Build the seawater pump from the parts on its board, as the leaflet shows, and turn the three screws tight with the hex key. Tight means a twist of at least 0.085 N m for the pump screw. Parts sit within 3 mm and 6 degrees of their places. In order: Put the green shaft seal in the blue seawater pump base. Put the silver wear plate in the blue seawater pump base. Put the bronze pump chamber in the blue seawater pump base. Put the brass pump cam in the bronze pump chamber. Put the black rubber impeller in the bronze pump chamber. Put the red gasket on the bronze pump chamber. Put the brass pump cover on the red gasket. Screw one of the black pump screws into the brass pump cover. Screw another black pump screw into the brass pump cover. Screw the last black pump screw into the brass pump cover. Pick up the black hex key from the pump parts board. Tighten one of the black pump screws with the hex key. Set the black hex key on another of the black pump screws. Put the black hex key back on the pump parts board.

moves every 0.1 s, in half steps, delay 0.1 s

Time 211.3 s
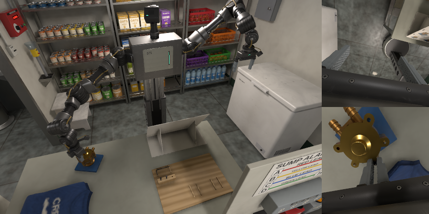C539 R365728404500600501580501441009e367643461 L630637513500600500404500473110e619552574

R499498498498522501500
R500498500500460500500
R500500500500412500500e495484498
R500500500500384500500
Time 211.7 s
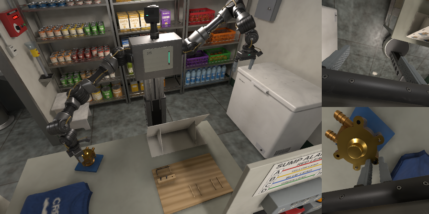C539 R365728404499600500584500445016e367642461 L630637513500600500404500473110e619552574

R501500502500378500500
R501500502500380500500
R500500500500380500500
R500498500500380500500
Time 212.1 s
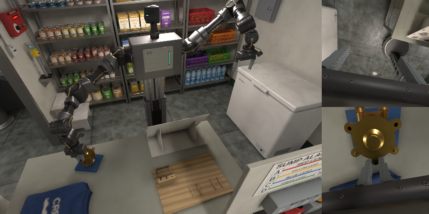C539 R365728404500600499597500526016e366640461 L630637513500600500404500473110e619552574

R500498500503380501500
R500500500501380502500
R502500499500380500500
R500500500500380500500
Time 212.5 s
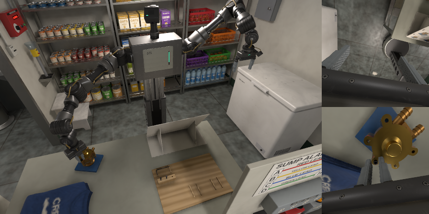C539 R365728404500600500546500589016e366637460 L630637513500600500404500473110e619552574

R500500500500380500500
R500500500500380500500
R498500501500380500500
R500498500500380500500
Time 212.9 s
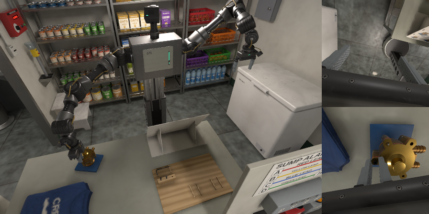C539 R365728404500600500476500597016e366635460 L630637513500600500404500473110e619552574

R500498500501382502500e501478493
R500500500501382502500
R500500500500380500500
R500500500500380500500
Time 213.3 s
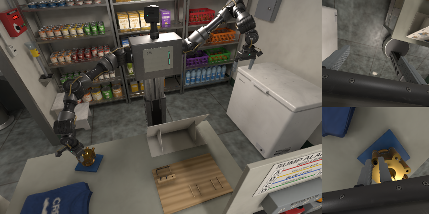C539 R365728404499600500408499538016e366631458 L630637513500600500404500473110e619552574

R498498501500380500500
R498500501500382500500
R501500502502382499500
R502500499500380500500
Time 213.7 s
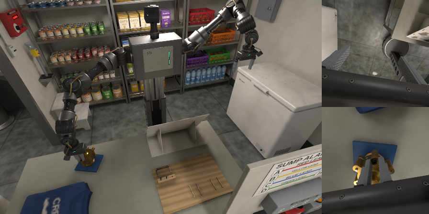C539 R365728404500600500405499468016e366629458 L630637513500600500404500473110e619552574

R502500499500380500500
R500500500500380500500
R500498500500380500492
R500500500500380500500
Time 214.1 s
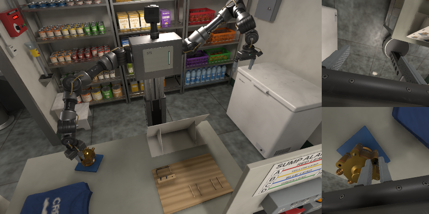C539 R365728404500600500460500408016e366626457 L630637513500600500404500473110e619552574

R500500500500388500500
R497500499500426500500
hold
R497500499501496502497
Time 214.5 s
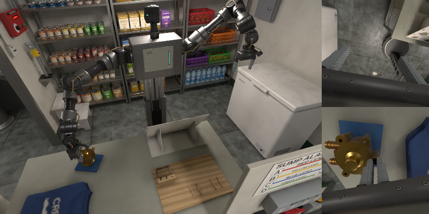C539 R365728404500600500523500403009e367623456 L630637513500600500404500473110e619552574

hold
hold
hold
hold
R499500498500546500500
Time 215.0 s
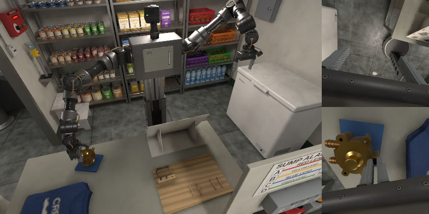C539 R365728404500600500523500403009e368623455 L630637513500600500404500473110e619552574

R499500498498592501500
R499500498498620501500
R499500498498622501500
R497498499497622499500e493510503
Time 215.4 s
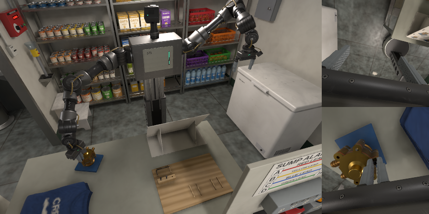C539 R365728404499600500454500411009e367626457 L630637513500600500404500473110e619552574

R497498499497620499500
R499498498500620500500
R499498498500620500500
R499498498498620501500
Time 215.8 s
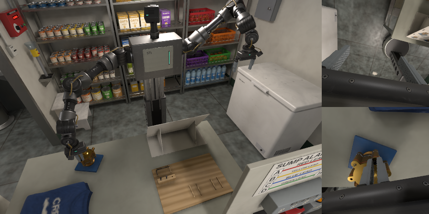C539 R365728404500600501407500464009e366628457 L630637513500600500404500473110e619552574

R499498498498622501500
R499498498498620501500
R499498498498620501500
R499498498498622501500
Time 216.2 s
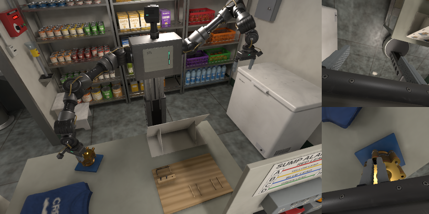C539 R365728404499600500415499553009e366632459 L630637513500600500404500473110e619552574

R499498498500622500500
R499500498500620500500
R497500499498620501500
R497500499498620501500
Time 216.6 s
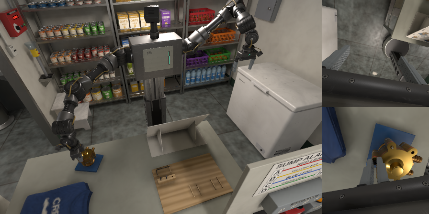C539 R365728404499600500482499598009e366635459 L630637513500600500404500473110e619552574

R497500499498620501500
R499500498498622501500
R499500498498620501500
R499500498497622499500
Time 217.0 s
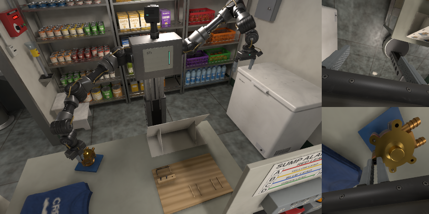C539 R365728404499600500552500586009e366637460 L630637513500600500404500473110e619552574

R499498498499620498500
R499498498500620500500e503504501
R499498498500620500500
R499498498498620501500
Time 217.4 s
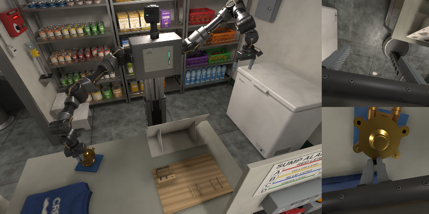C539 R365728404500600500598500519009e367640460 L630637513500600500404500473110e619552574

R497498499498620501500
R497498499498620501500
R497500499498614501514
R500500500500576500510
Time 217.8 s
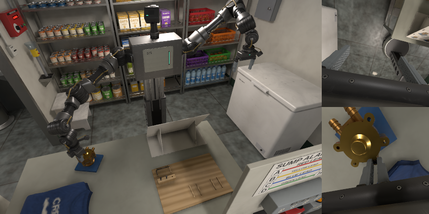C539 R365728404499600500575500433010e367642461 L630637513500600500404500473110e619552574

hold
hold
hold
hold
R498494501
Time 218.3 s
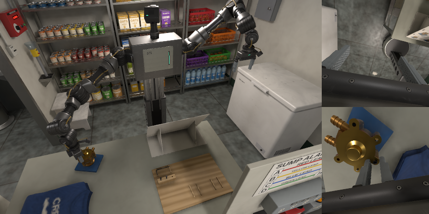C539 R365728404499600500565500424020e368643461 L630637513500600500404500473110e619552574

R498486501
R500472500
R503462501e484472503
R501456502e481466506
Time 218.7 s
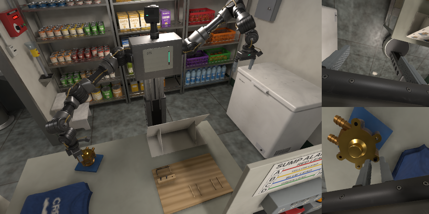C539 R365724404500600500565500424020e366642461 L630637513500600500404500473110e619552574

R499458503e482464503
R501468502e489474500
R500478500500494500500e493478499
R501490497500462500500e495474498
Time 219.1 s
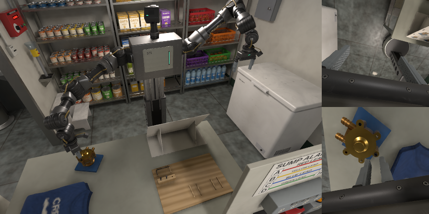C539 R365716404499600500566500425020e363634462 L630637513500600500404500473110e619552574

R501496497500424500500e494462496
R500500500500402500500
R501498502500398500500e496468495
R501500502500398500500
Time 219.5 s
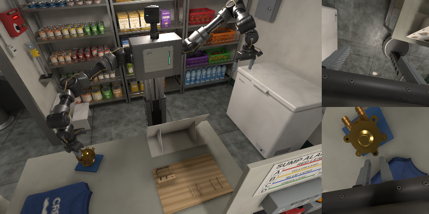C539 R365716404500600500594500467020e362630461 L630637513500600500404500473110e619552574

R500498500500398500500
R498502501503398501500e505484496
R500500500501398502500
R500500500500398500500
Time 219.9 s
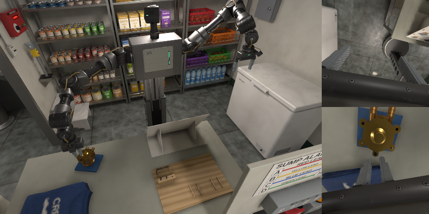C539 R365716404499600500590501544020e362625460 L630637513500600500404500473110e619552574

R500498500500398500500
R500498500500398500500
R500500500500398500500
R500500500500398500500
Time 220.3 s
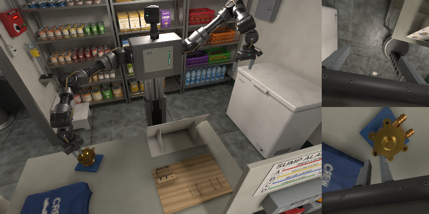C539 R365716404500600499547501588020e362623460 L630637513500600500404500473110e619552574

R500500500501404502504e505484491
R502500499500434500500
R503504501500466500500
R503510503500482500500
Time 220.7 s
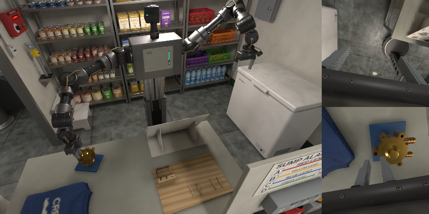C539 R365716404500600500492500600024e362621459 L630637513500600500404500473110e619552574

R503514503500482500500
R505518502500480500500
R505518502499480498500
R504512500499484498500
